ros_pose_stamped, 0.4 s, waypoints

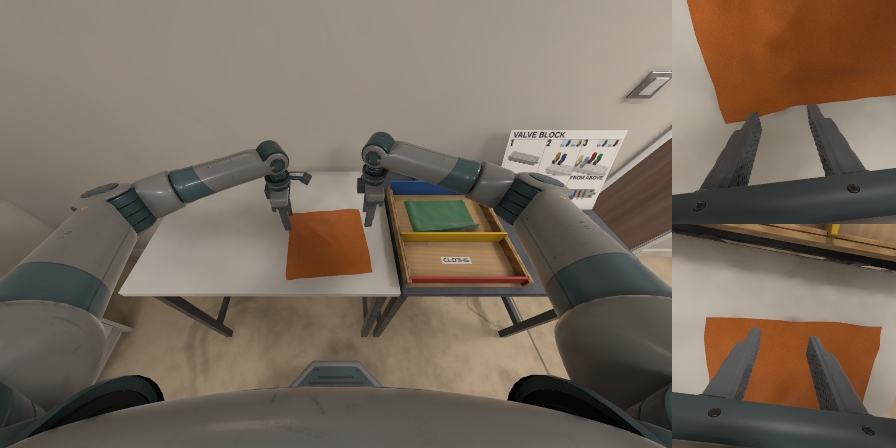R 624 -108 97, 0 0 -100, -100 -1 0, 53. L 628 167 72, 0 0 -100, -100 -7 0, 53. Base. Head 0 52. Camera 132 0 688, 61 0 -79, 0 -100 0
right_pose: {position: {x: 0.6239, y: -0.1078, z: 0.0973}, orientation: {x: 0.712, y: -0.702, z: 0.000, w: 0.001}}
right_gripper: {position: 0.0532}
left_pose: {position: {x: 0.6284, y: 0.1668, z: 0.0716}, orientation: {x: -0.733, y: 0.680, z: 0.000, w: 0.001}}
left_gripper: {position: 0.0534}
base: {forward: 0.0000, left: 0.0000, turn_left: 0.000}
head: {pan: -0.001, tilt: 0.907}

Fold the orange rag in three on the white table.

right_pose: {position: {x: 0.6484, y: -0.0850, z: 0.0121}, orientation: {x: 0.742, y: -0.671, z: -0.001, w: 0.001}}
left_pose: {position: {x: 0.6281, y: 0.1608, z: 0.0119}, orientation: {x: -0.741, y: 0.672, z: 0.001, w: 0.000}}
base: {forward: 0.0001, left: -0.0001, turn_left: 0.000}
head: {pan: 0.000, tilt: 0.907}
